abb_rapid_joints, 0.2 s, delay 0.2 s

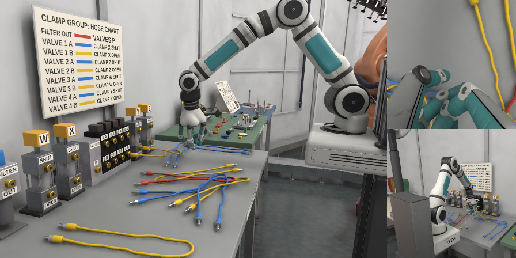R joints -18 30 100 -12 56 -35, 572 125 89, -3 -19 -98, 49 85 -18, 24, tips 0 -17 147, -20 7 93, 12 16 147, -14 19 147, 12 4 124. Torso joints 670. Base. Camera 123 1132 393, 40 -89 -22, -91 -42 1
MoveAbsJ [-18.2,29.7,99.9,-11.7,55.9,-35.4], vmax, fine, tool0;
g_MoveTo 24.4;
Set_thumb [0.0,-16.6,147.0];
Set_index [-19.9,6.8,93.4];
Set_middle [11.8,16.3,146.5];
Set_ring [-14.0,19.4,146.7];
Set_little [12.2,3.6,124.5];
Set_torso [670.4];
Set_base [0.0,0.0,0.0];

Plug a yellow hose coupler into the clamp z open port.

MoveAbsJ [-18.9,30.2,99.9,-12.0,60.3,-50.3], vmax, fine, tool0;
g_MoveTo 24.6;
Set_thumb [0.0,-16.5,147.0];
Set_index [-20.0,6.7,93.9];
Set_middle [12.1,16.6,146.7];
Set_ring [-14.2,19.5,146.7];
Set_little [12.7,3.6,124.0];
Set_base [-0.2,-0.1,0.0];
